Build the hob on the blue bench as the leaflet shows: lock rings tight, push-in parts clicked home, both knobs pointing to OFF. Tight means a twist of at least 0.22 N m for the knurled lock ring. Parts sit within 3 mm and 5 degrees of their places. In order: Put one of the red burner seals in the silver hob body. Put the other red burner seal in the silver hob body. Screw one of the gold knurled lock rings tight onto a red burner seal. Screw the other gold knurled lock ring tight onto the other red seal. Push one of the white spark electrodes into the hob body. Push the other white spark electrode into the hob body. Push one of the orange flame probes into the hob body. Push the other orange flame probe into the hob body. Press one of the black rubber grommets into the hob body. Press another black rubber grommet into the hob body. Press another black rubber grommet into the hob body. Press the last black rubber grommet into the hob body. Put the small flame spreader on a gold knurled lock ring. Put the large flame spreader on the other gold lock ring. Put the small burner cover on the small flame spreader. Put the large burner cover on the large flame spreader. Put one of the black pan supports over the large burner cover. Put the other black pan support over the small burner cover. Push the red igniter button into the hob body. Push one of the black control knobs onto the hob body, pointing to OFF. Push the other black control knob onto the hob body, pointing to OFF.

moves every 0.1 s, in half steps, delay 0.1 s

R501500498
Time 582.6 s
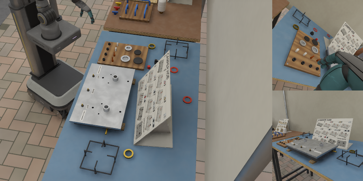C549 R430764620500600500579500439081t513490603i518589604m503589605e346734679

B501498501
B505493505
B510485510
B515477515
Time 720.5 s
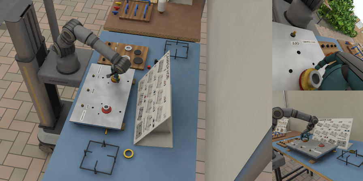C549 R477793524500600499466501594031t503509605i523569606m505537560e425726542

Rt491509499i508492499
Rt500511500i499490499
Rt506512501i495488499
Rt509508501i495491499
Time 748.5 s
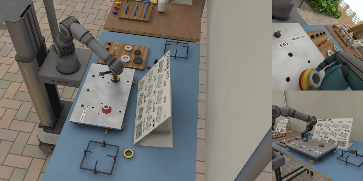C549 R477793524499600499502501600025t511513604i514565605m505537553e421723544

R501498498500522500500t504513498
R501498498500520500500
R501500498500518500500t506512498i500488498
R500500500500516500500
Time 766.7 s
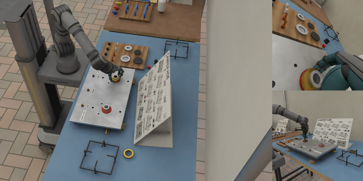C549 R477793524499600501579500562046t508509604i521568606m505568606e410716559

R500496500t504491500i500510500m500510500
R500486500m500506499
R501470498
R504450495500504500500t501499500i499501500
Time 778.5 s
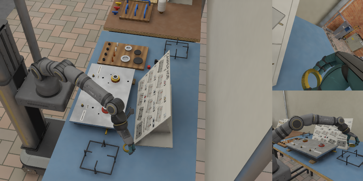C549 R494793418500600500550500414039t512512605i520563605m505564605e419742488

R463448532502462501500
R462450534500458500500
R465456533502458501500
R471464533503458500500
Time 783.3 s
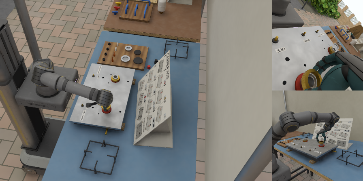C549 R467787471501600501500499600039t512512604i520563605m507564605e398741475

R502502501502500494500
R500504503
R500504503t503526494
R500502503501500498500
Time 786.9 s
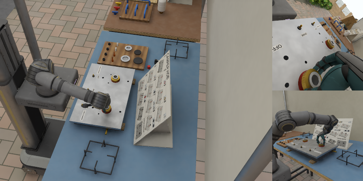C549 R467792471504600500523499597039t513512605i520563605m506564605e390737476

R500500500502546501500t504526494
R500500500501546498500
R501500498501546498500
R500500500500548500500
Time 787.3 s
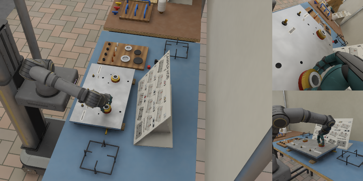C549 R467792471505600499550498587039t514512605i520563606m506564605e384732480

R500502500500548500500
R500502500500548500500
R500500500500546500500
R500500500500546500500
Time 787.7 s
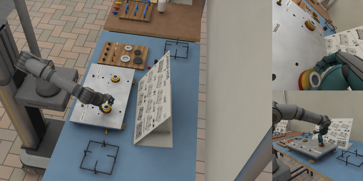C549 R467792471504600498573498568039t514512605i520563606m506564605e380726487

R500500500500546500500
R500500500501548498500
R501502498500548500500
R500502500500546500500
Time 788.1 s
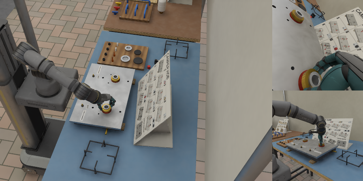C549 R467792471504600497590498544039t514512605i520563606m506564605e378721496

R500500500500546500500
R500500500500546500500
R501500498500548500500
R500500500500546500500t501525494m499486495
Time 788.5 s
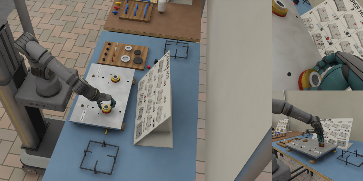C549 R467792471502600496599498512039t514512605i520563606m506564605e380716508

R500502500500546500500
R500502500500546500500
R500502497500548500500
R500502497500548500500
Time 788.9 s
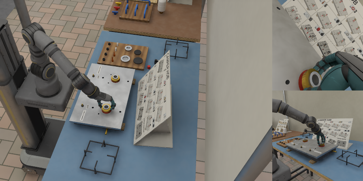C549 R467792471501600496598498482039t514513605i520564606m505564605e389714526

R500502497500546500500
R500502497500546500500
R500500497500546500500
R498500499500548500500
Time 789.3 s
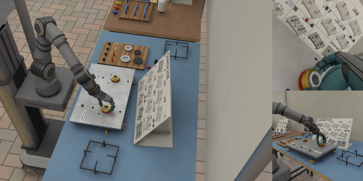C549 R467792471500600496591498458039t514513605i520564606m505564605e397717539

R498502499499548502500
R498502499499548502500
R498500499500546500500
R498500499500546500500t499525494
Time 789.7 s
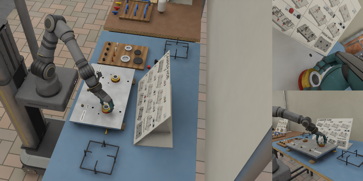C549 R467792471498600496574498433039t515513605i520564606m505564605e405725552

R498500499500546500500
R498502499499546502500
R498502499500546500500
R498502499500548500500
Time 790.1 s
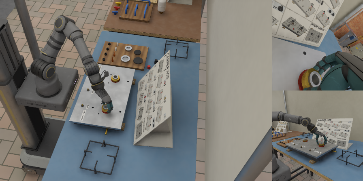C549 R467792471497600496552498415039t514513605i520564606m505564605e414736561

R498500499500548500500
R498500499499548502500
R498502499499546502500
R498502499500546500500
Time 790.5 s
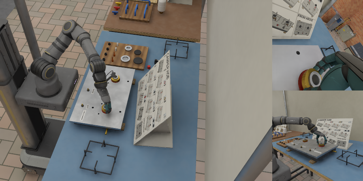C549 R467792471497600497524498403039t514513605i520564606m505564605e421747565

R498502499502546501500
R498500499502548501500
R498500499502548501500
R498502499500546500500
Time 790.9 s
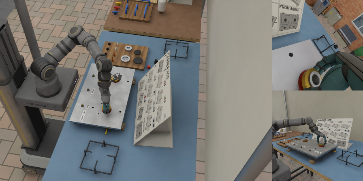C549 R467792471496600498495498400039t514513605i520564606m505564605e427755564

R498502499500546500500t499525494
R497500500500546500500
R497500500500548500500
R497502500502548501500
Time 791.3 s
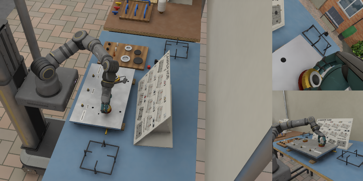C549 R467792471496600499466498406039t513513604i520564606m505564605e432760560

R497502500502546501500
R497500500502546501500
R497500500500546500500
R497500500500548500500
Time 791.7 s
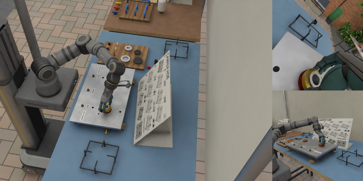C549 R467792471496600501440498420039t513513604i520564606m505564605e436762553

R497502500500546500500
R497502500502546501500
R497500500502546501500
R497500500502548501500
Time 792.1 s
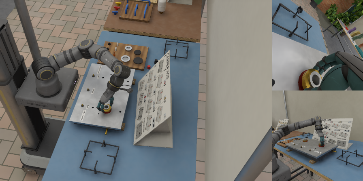C549 R467792471496600502420498441039t513512604i520563606m505564605e440763545

R497500500500548500500
R499500502500546500500
R499500502500546500500
R496502502503546500500
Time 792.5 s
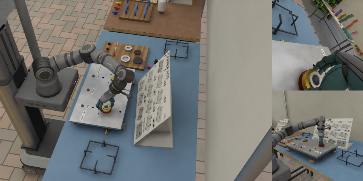C549 R467792471497600502406498467039t513512604i520563606m505564605e442764537

R496502502503548500500
R496500502503548500500t500526494m500487497
R500498503500536500500
R500498503500520500500
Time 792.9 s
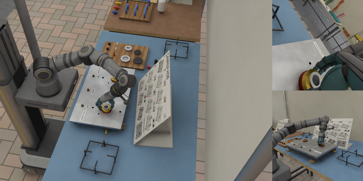C549 R467792471498600504400498499039t512511604i520562605m506563605e439753527

hold
hold
hold
R500498500500500500500
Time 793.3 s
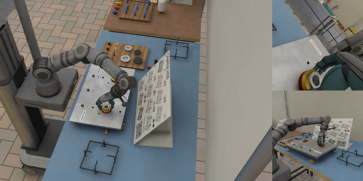C549 R467792471498600504400498502039t511511604i520562605m506563605e439751526

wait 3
Rt502523495i499491498m500489496
Rt501510499i499496499m500495499
Rt500499500i500501500m500501500
Ri500501500
R500500500t500498500i500501500m500502500
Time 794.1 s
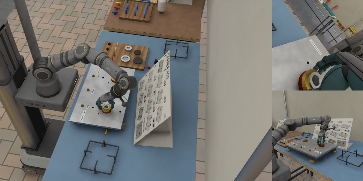C549 R467792471498600504400498502044t512509604i520564606m506566605e438751525

Rt500498500i500502500m500502500
Rt500496500i500505500m500504500
Rt500493500i500512500m500509500
Rt501494500i500511500m500509500
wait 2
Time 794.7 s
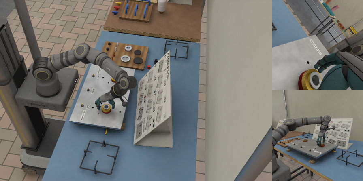C549 R467792471498600504400498502060t512503604i520575606m506575605e439751525

hold
hold
R500500503495500496500
R501502506492500494500
R501502506492500494500
